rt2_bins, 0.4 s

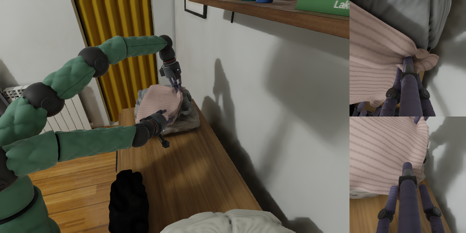R 240 702 157, -16 93 -34, 36 37 85, 42. L 188 891 186, 25 7 -97, 24 96 13, 10. Camera 632 164 645, -44 67 -59, 85 53 -3

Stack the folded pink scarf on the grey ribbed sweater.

0 133 95 140 128 128 128 149 128 128 128 128 128 128 241
